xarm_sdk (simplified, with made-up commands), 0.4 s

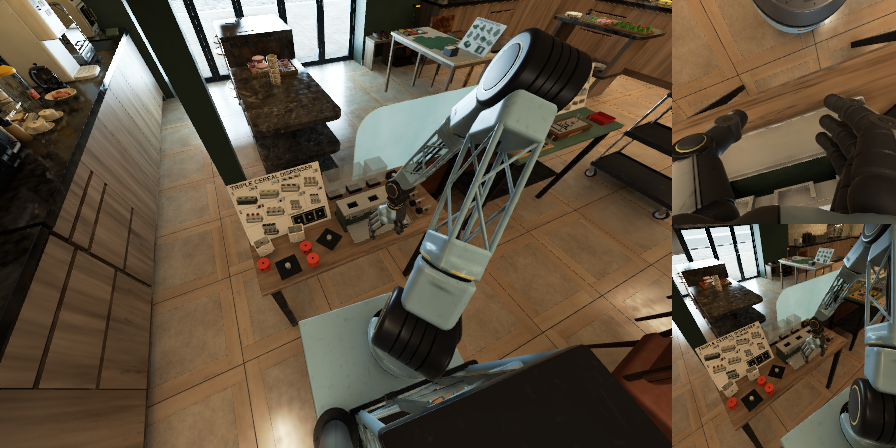R 509 -217 80, -2 2 -100, 29 96 2, 100, tips 0 -62 176, 30 60 178, 0 60 178, -30 60 178. Base. Camera 10 181 938, 57 -18 -80, -30 -96 0
arm.set_servo_cartesian([509.2, -217.2, 79.6, 179.0, -1.8, 163.4])
arm.set_gripper_position(556)
arm.move_thumb(0.0, -62.5, 175.8)
arm.move_index(30.3, 60.4, 177.8)
arm.move_middle(0.0, 60.4, 178.1)
arm.move_ring(-30.3, 60.3, 177.8)
base.move(0.0, 0.0, 0.0)

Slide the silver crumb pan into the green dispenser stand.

arm.set_servo_cartesian([501.9, -233.9, 63.6, 179.6, -0.5, 181.2])
arm.set_gripper_position(560)
arm.move_thumb(0.0, -62.9, 175.8)
arm.move_index(30.3, 60.8, 177.8)
arm.move_middle(0.0, 60.8, 178.1)
arm.move_ring(-30.3, 60.7, 177.8)
